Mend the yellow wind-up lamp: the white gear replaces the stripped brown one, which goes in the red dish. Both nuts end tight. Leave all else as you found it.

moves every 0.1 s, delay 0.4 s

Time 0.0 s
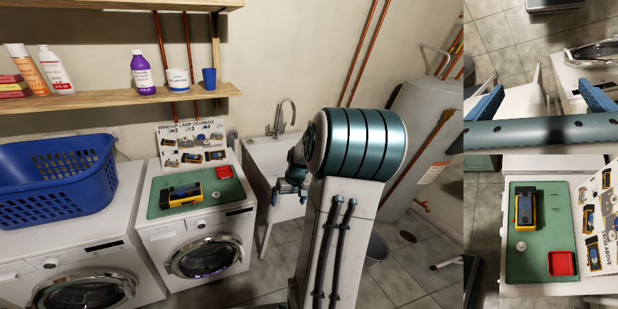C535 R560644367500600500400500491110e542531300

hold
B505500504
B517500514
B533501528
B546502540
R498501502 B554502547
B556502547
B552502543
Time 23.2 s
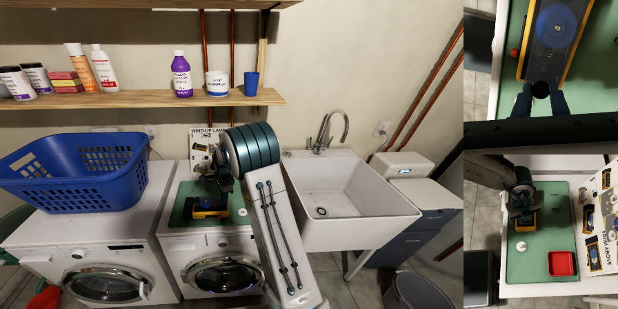C535 R494658386500600500451500587024e512545319

R501500500500438500500
R501500500500438500500
R501500500500438500500
R501500500500438500500
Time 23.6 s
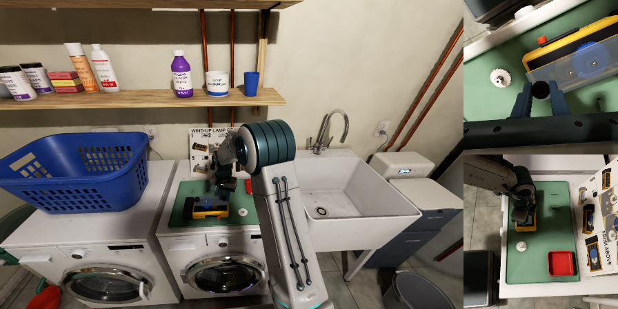C535 R494658386500600500401500517024e519545321

R501501500500439500500
R501501500500439500500
R501501500500438500500
R501501500500438500500
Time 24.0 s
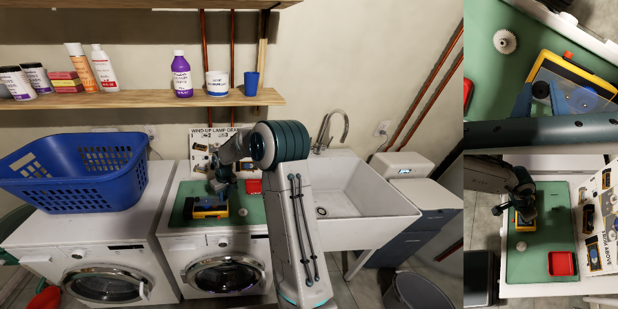C535 R494658386500600500434500425024e528545324

R501501500500438500500
R501501500500438500500e522509510
R501501500500438500500
R501501500500438500500
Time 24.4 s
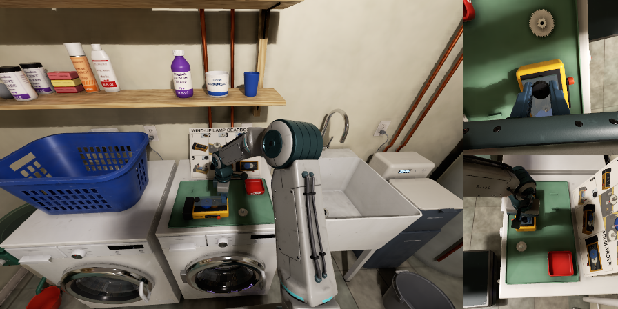C535 R494658386500600500517500401024e536547327

R501501500500438500500
R501501499500443499500
R501501499500463500500
hold
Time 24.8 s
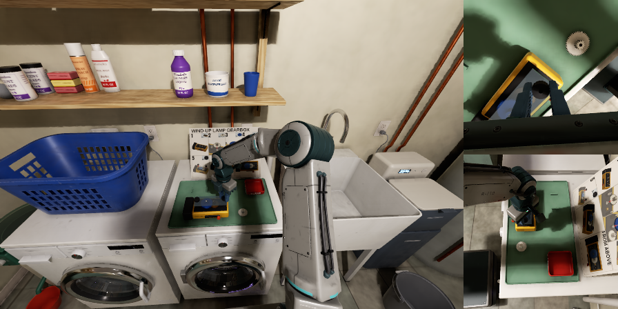C535 R494658386500600500582500442024e542550330

hold
hold
R501501500500509499515
R501501500500520499509
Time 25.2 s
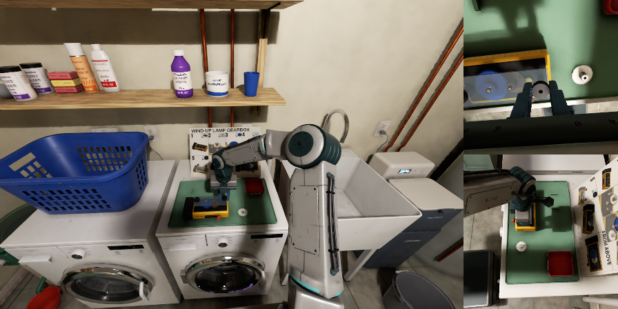C535 R494658386499600500600501505024e549554333

R501501499500537500500
R500500499500553500500
R500500500500561500500
R499500500500562500500
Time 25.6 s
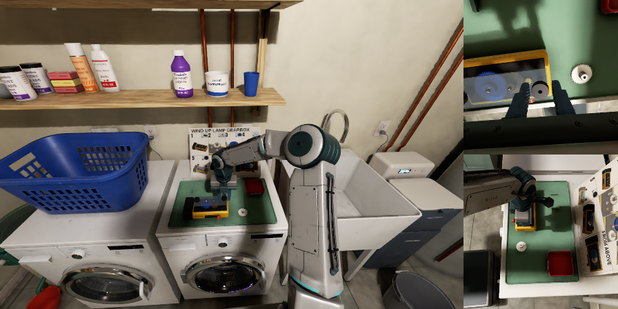C535 R494658386500600500600500492033e548553333

R500499500500561500500
R500499500500561500500
R499499500500562500500
R500500500500562500500
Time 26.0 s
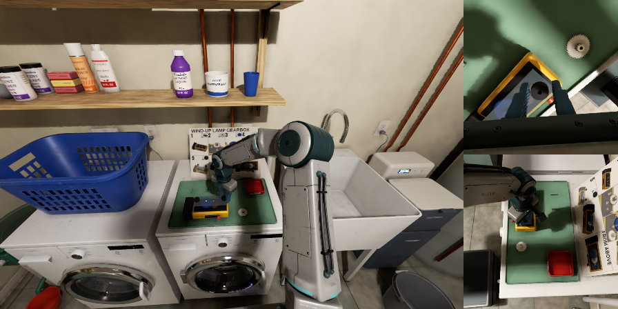C535 R495659386500600500562500422033e540549329

R500500500500562500500
R500500500500562500500
R500500500500562500500
R500499500500561500500
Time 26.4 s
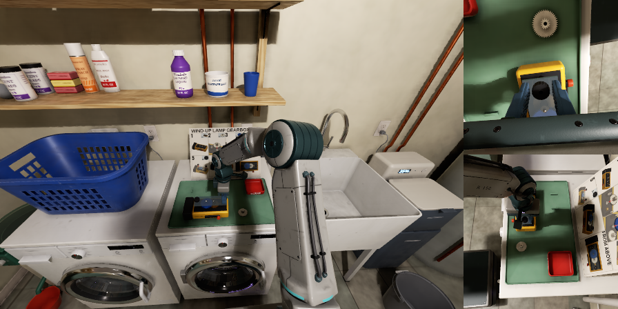C535 R495658386500600500478500402033e532546326

R500499499500561500500
R500500500500562500500
R500500500500562500500
R500500500500561500500
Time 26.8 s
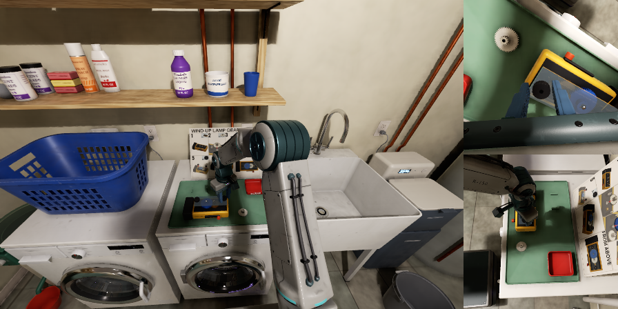C535 R495658386500600500410500456033e524545323

R500500500500561500500
R500500500500562500500
R500500500500562500500
R500500500500562500500e486502495
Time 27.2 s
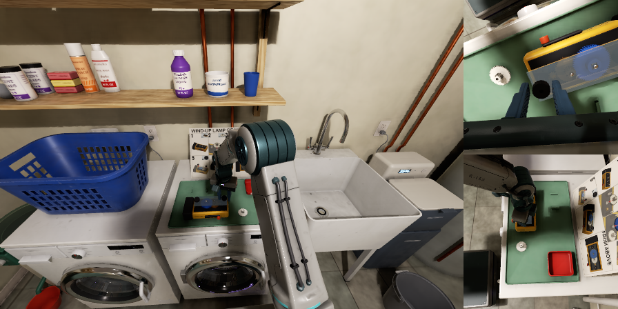C535 R495658386500600500406500533033e519545321

R500500500500562500500
R500500500500561500500
R499500499500561500500
R500500500500558500500
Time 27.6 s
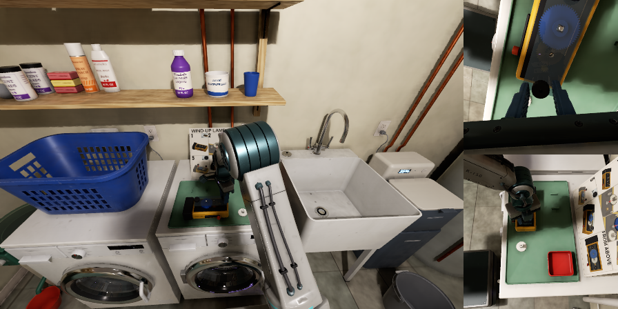C535 R495658386500600500467500594033e511545318

R500500500500537500500
R500500500500514500500
hold
hold
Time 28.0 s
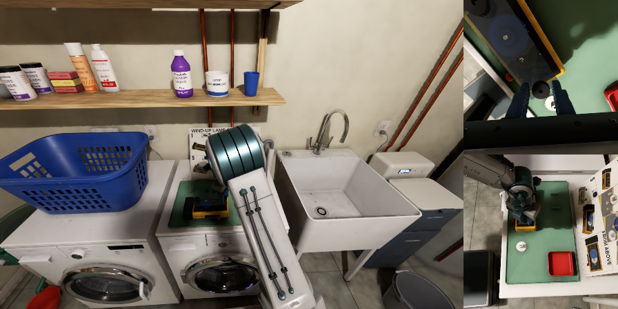C535 R495658386500600500561500580033e503546316

R500500500500491500481
R500499500500480500500
R501499500500463500500
R501499500500448500500
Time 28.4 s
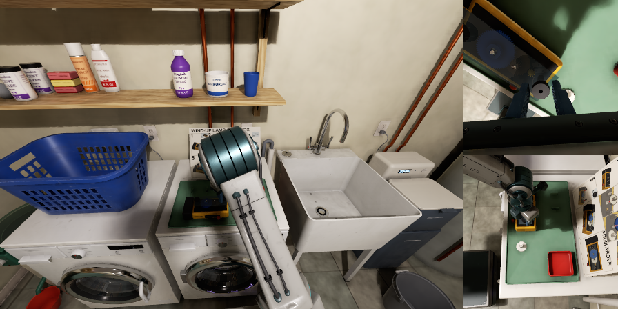C535 R494658386500600500570500571033e502547315

R501499500500440500500
R501499500500438500500
R501499500500438500500
R501499500500438500500
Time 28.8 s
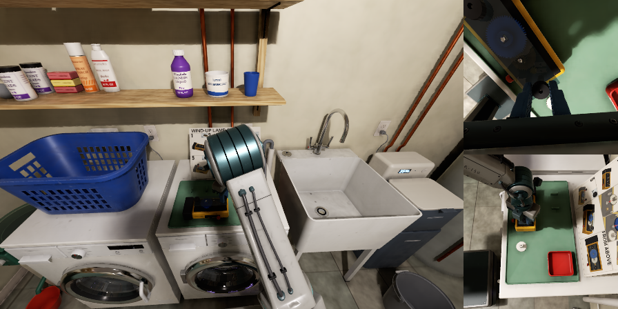C535 R495658386500600500528500596024e506546317

R501499500500438500500
R501499500500439500500
R501499500500439500500
R501499501500438500500
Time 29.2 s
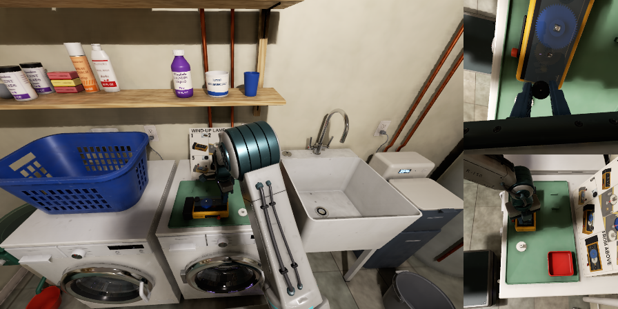C535 R494658386500600500451500587024e512545318

R501499501500438500500
R501499500500438500500
R501500500500438500500
R501500500500438500500
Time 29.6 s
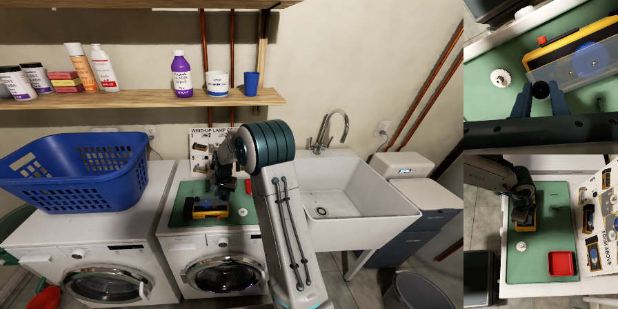C535 R495658386500600500400500506024e520545321

R501500500500439500500
R501500500500439500500e522504508
R501500500500438500500
R501500500500438500500
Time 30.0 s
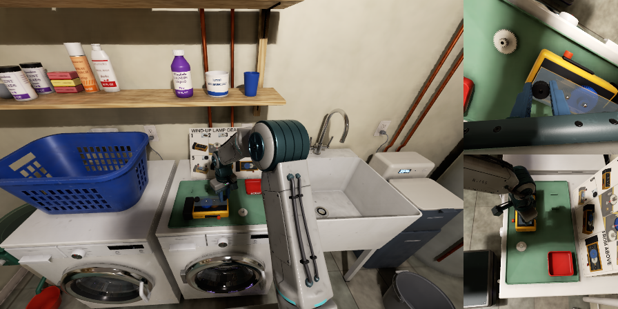C535 R495658386500600500426500433024e526545323

R501500499500438500500
R501500499500438500500
R501500499500438500500
R501500499500439500500
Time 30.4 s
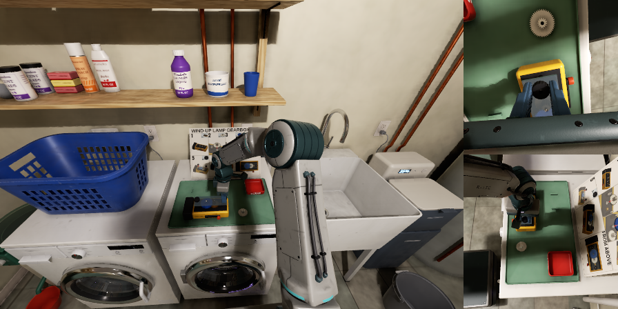C535 R494658386500600500517500401024e536548327

R501500499500439500500
R501501499499442499500
R501501499499463499500
R501501499500486500500
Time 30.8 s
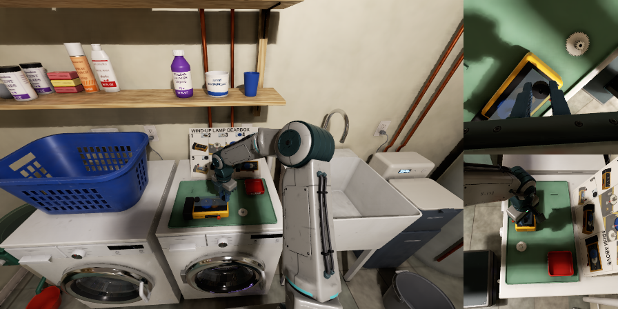C535 R495658386500600500582501442024e542550330

R501500499500498500500
hold
hold
hold
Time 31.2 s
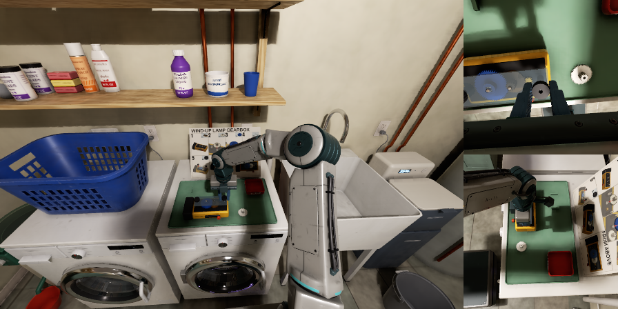C535 R494658386500600500600500505024e549554333

R501498499
R501496499
R501495499
R501495499
hold
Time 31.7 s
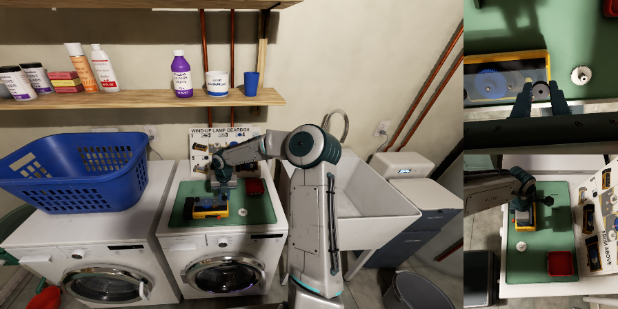C535 R494658386500600500600500506024e549554333

hold
R499500500
hold
R500500500
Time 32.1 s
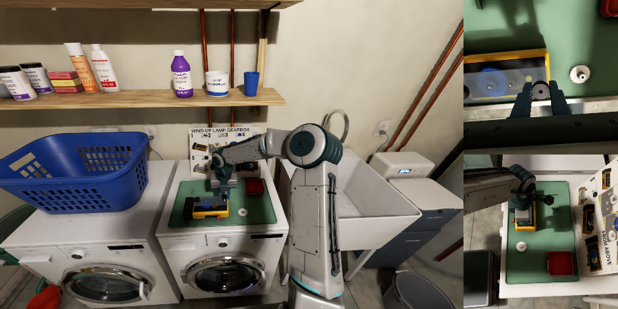C535 R495656386500600500600500505024e549553332

hold
R500498500500507500500
R500496500500520500500
R500489500500534500500
R500480501500545500500
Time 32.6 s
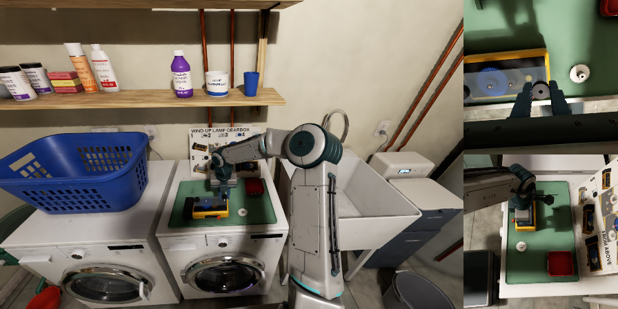C535 R494656386500600500600500505024e549553332

R503474505500551500500
R506473511500553500500
R510481519500554500500
R513495525500554500500
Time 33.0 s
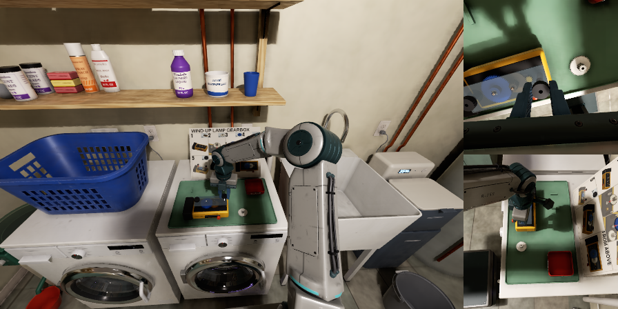C535 R495654386500600500598500478024e547551330

R514512528500554500500
R515526528500554500500
R513536525500554500500
R511541521501554500500
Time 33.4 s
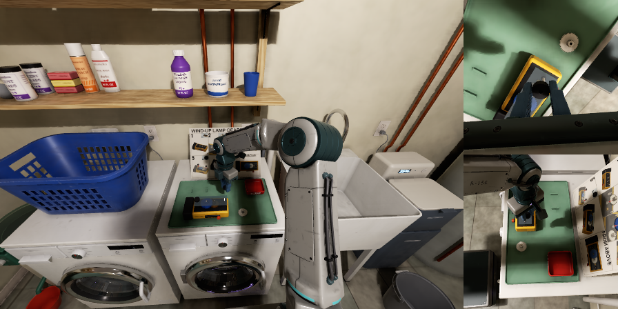C535 R497644390500600500555500417024e542546325

R508543516501552499500
R506543510501547500500e488521517
R504538506500539500500e490519514
R502531503500529500500e491515511
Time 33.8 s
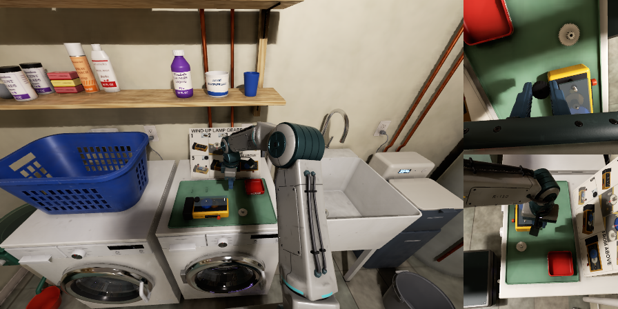C535 R503653401500600499480499402024e537552332

R500522501500517500500
R500514500500507500500
R501507500
hold
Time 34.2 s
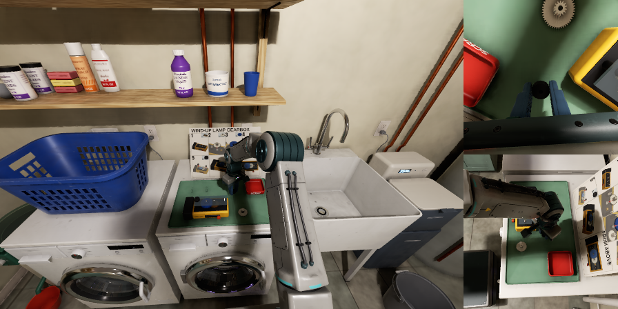C535 R506672407500600500420500441024e530562340

hold
R500500500
hold
R500500500501500500518
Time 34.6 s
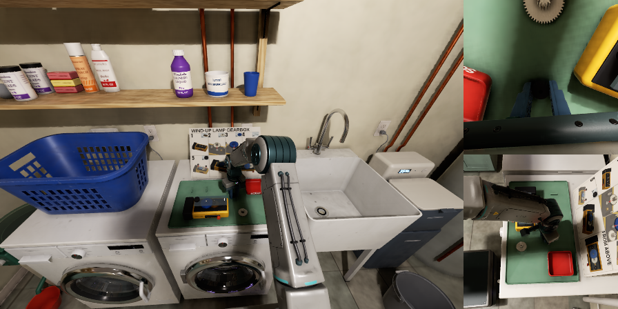C535 R506677407500600500414500449024e530564342

hold
R500499500
hold
R500498500500506500500
R500497500500517500500
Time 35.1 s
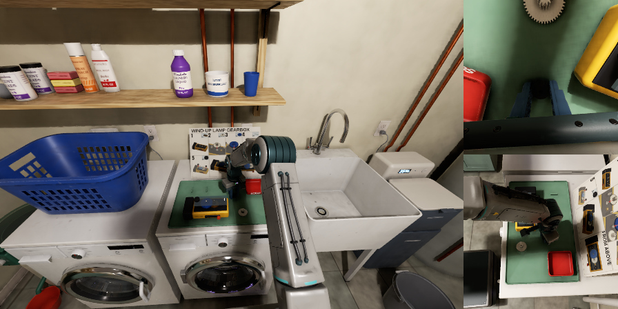C535 R506678407500600500414500449039e530564342

R500494500500530500500
R499490500500540500500
R499484499500545500500
R497478498500546500500
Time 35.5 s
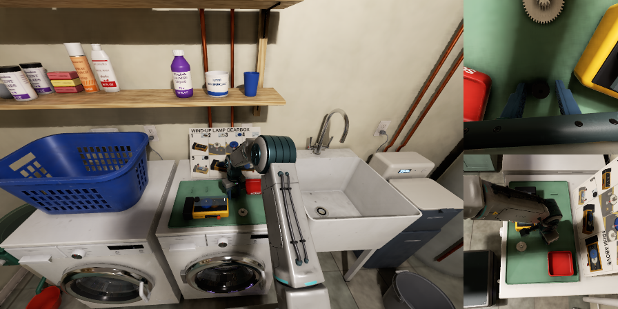C535 R506677407500600500411500455042e529563341

R491472495500547501500
R482466490500547501500
R473465485499547500500
R466469482499547500500
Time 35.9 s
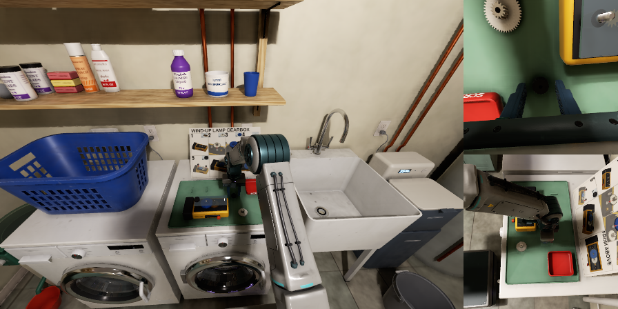C535 R506673407500600500400500503042e524561339

R461477480500547500500
R458482478500547500500
R457486476500547500500
R456490476499547500500
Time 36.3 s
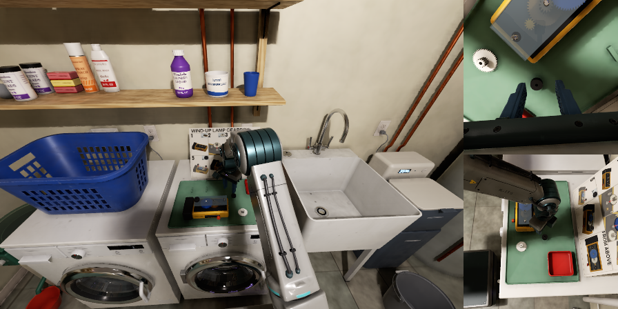C535 R497658402500600500430500571042e513552328

R458494478500545500500
R461499480500542500500
R470503483500535500500
R480505489500525500500
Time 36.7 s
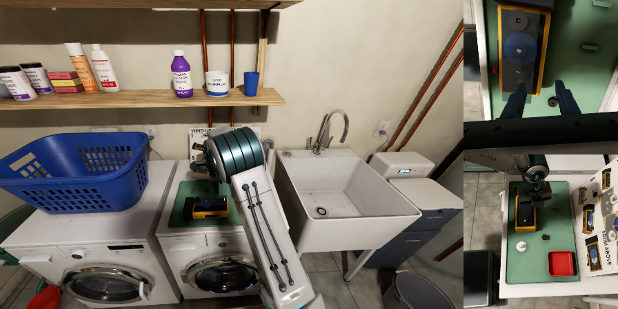C535 R482652394500600500482500598042e504549320

R490505495500515500500
R496503498
hold
R500500500500500501500
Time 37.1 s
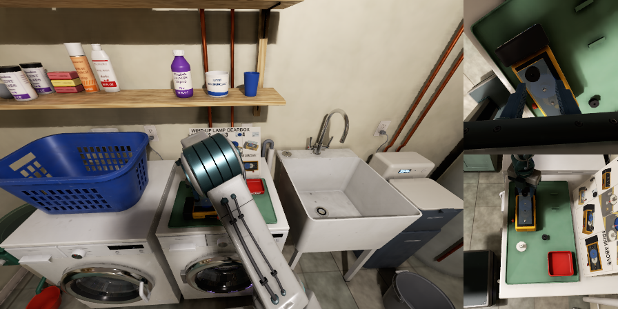C535 R466651386500600500541500591042e493550313

hold
hold
R501508501500500500494
R502515502
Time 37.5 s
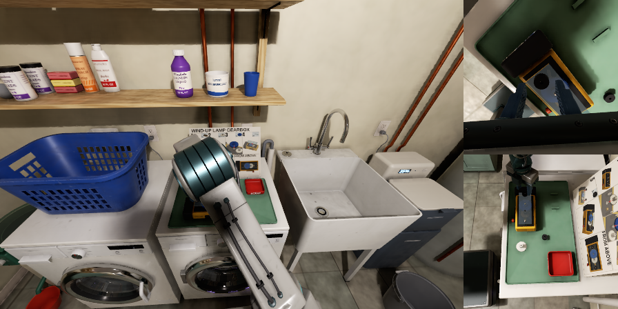C535 R463652384500600500553500585042e491551312

R501517501
R500512500
R501507500
hold
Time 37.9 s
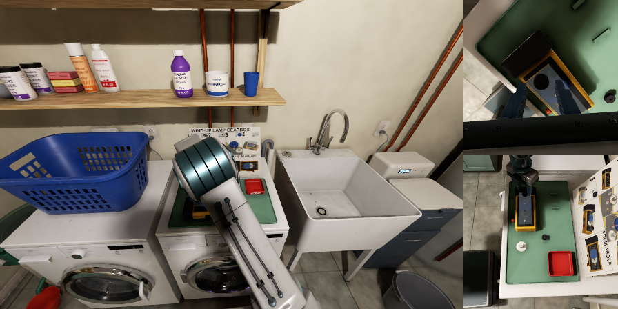C535 R463653384500600500553500585036e491551312

R500500500
hold
hold
hold
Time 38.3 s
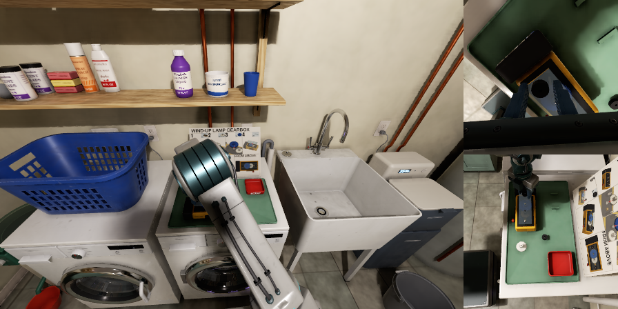C535 R464659385500600500553500585036e490553314

R501500500500492500478
R501500500500481500500
R501500501500463500500
R501500501500447500500
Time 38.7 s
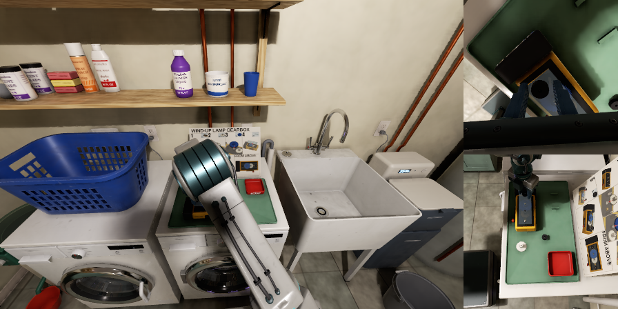C535 R463659385500600500553500585036e489553314

R501500501500439500500
R501500500501438500500
R501500500501438500500
R501500500501438500500
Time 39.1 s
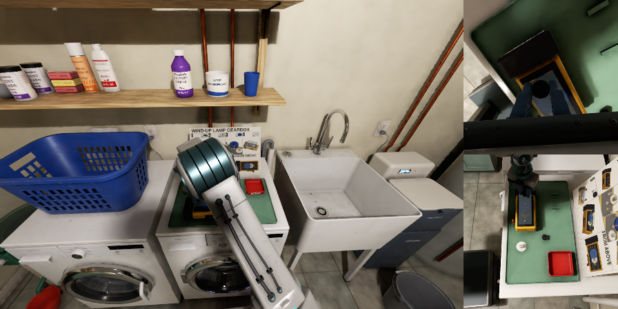C535 R463659385500600500518500598024e493552316

R501500500501438500500
R501500500501438500500
R501500500500438500500
R502500500500438500500
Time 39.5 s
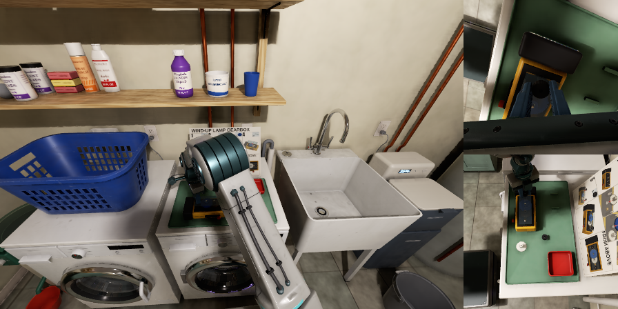C535 R463659384500600500443500582024e498552319

R502500500500438500500e520502512
R502500500500438500500
R502501500500438500500
R502501500500438500500
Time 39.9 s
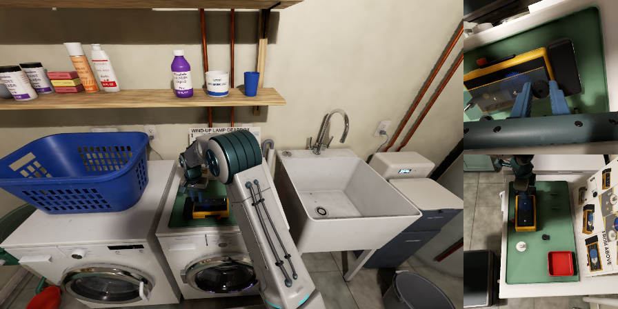C535 R463659384500600500400500495024e507552324

R502501500500438500500
R502501500500438500500
R502501500500438500500
R502501500500438500500
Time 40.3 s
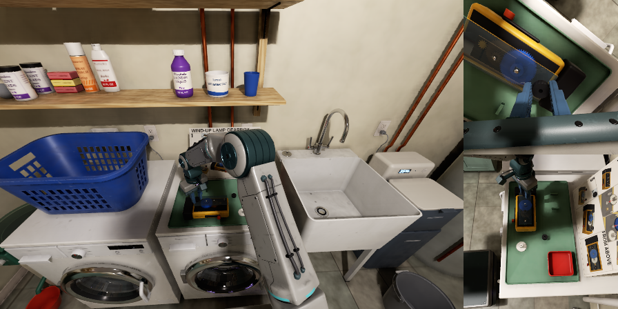C535 R463658385500600500442500419024e514553329

R502501500500438500500
R502501500500438500500
R502501501500438500500
R502501501500442500500
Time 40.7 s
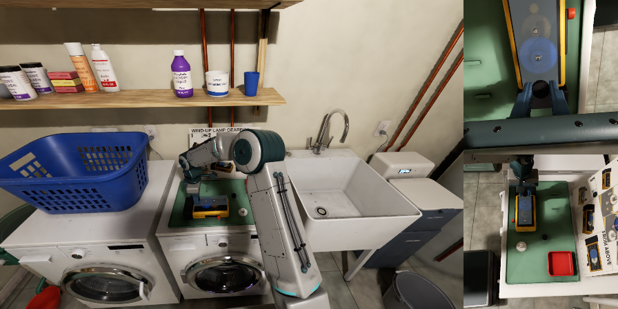C535 R463658384500600500517500401024e519555332

R502501501500463500500
hold
R502501501500498500500
hold
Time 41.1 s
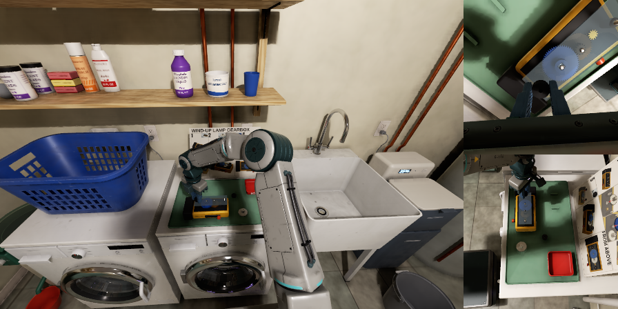C535 R463658384500600500592500462024e527559338

hold
R500500500500500500500
hold
hold
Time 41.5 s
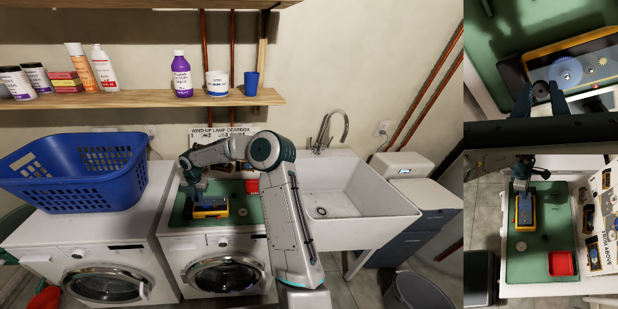C535 R463658384500600500599500484024e528560339

hold
R502501501500510500514
R502501501500521500509
R501501500500538500500
R500500499500552500500
R500499499500560500500
R499499500500562500500
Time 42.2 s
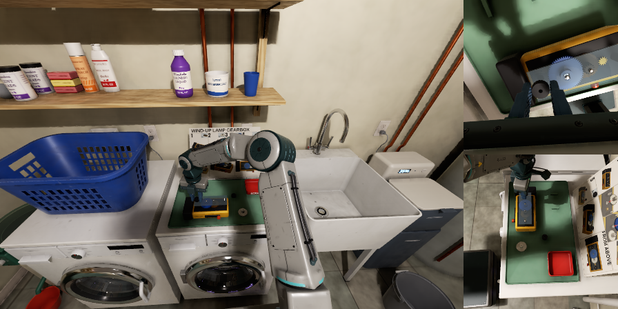C535 R463658385500600500598500479038e527560339

R499500500500562500500
R500500500500562500500
R501499500500562500500
R501499500500562500500
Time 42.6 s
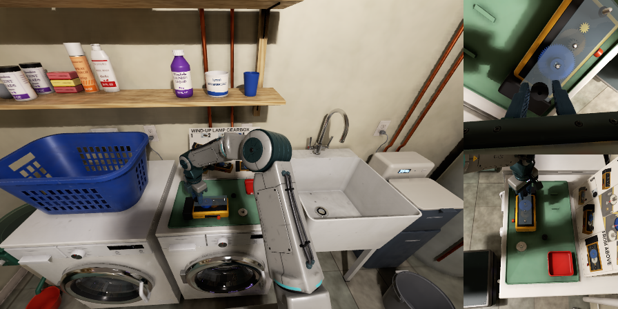C535 R463659384500600500563500422033e522556335

R500500500500562500500
R500500500500562500500
R500500500500562500500
R500499500500562500500
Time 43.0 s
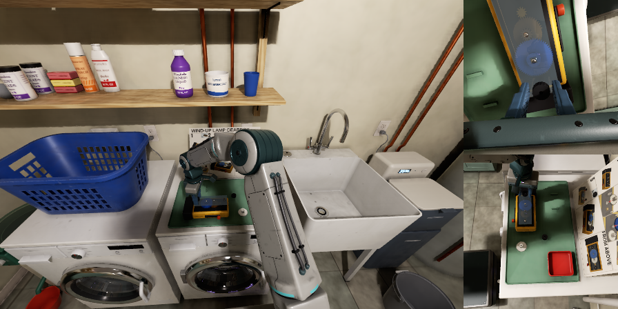C535 R463659384500600500478500403033e515553330

R500499500500561500500
R500500500500561500500
R500500500500562500500
R500500500500562501500
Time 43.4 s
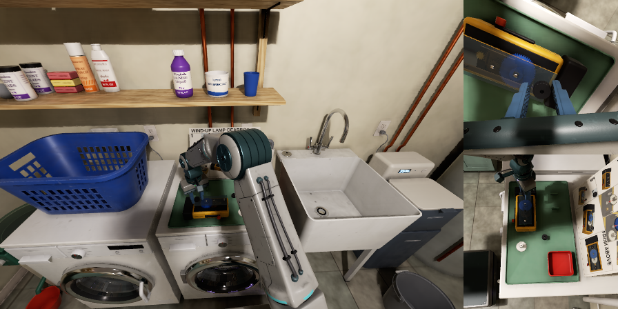C535 R463659385500600500410500457033e508552325

R500500500500562501500
R500500500499562500500
R500500500499562500500
R500500500500562500500
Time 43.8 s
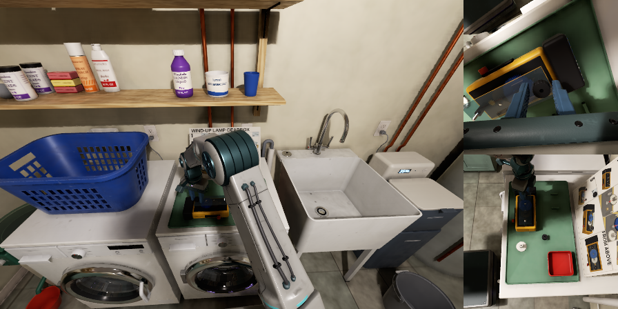C535 R463658385500600500416500554033e500551320

R500499499500562500500
R500500499500557500500
R500500500500536500500
R500500500500514500500
